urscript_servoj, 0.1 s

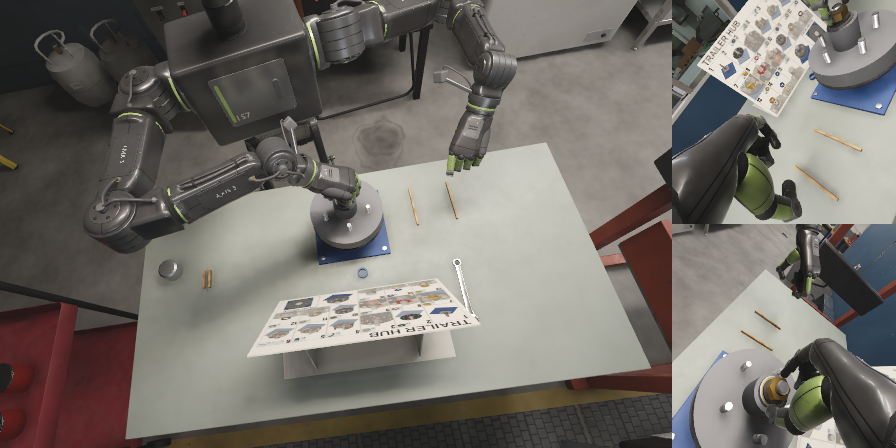R joints 94 15 -92 116 75 -54 32, 325 118 1044, 0 1 -100, 24 97 1, 24, tips 15 19 124, 15 74 126, 7 43 73, -10 40 63, -22 40 57. L joints 121 111 -116 121 101 -66 -31, 321 407 1015, 0 1 -100, -76 65 0, 27, tips 16 -18 107, 16 -76 108, 7 -43 74, -10 -40 66, -21 -39 60. Torso joints 471. Base. Camera 714 67 1761, -41 2 -91, 29 95 -11
servoj([1.6481, 0.2603, -1.6102, 2.0316, 1.3016, -0.9377, 0.5503]) # right
rq_move(191) # right
set_thumb([0.015, 0.019, 0.124]) # right
set_index([0.015, 0.074, 0.126]) # right
set_middle([0.007, 0.043, 0.073]) # right
set_ring([-0.010, 0.040, 0.063]) # right
set_little([-0.022, 0.040, 0.057]) # right
servoj([2.1085, 1.9399, -2.0183, 2.1100, 1.7543, -1.1503, -0.5467]) # left
rq_move(183) # left
set_thumb([0.016, -0.018, 0.107]) # left
set_index([0.016, -0.076, 0.108]) # left
set_middle([0.007, -0.043, 0.074]) # left
set_ring([-0.010, -0.040, 0.066]) # left
set_little([-0.021, -0.039, 0.060]) # left
set_torso([0.471])
set_base([0.000, 0.000, 0.0000])

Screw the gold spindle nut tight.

servoj([1.6045, 0.2641, -1.5757, 1.9098, 1.6145, -0.8990, -0.0351]) # right
rq_move(190) # right
set_middle([0.006, 0.043, 0.074]) # right
set_ring([-0.010, 0.040, 0.064]) # right
set_little([-0.022, 0.040, 0.058]) # right
servoj([2.1085, 1.9395, -2.0173, 2.1106, 1.7542, -1.1513, -0.5454]) # left
rq_move(181) # left
set_thumb([0.016, -0.017, 0.107]) # left
set_index([0.016, -0.077, 0.108]) # left
set_middle([0.007, -0.044, 0.073]) # left
set_little([-0.021, -0.040, 0.060]) # left
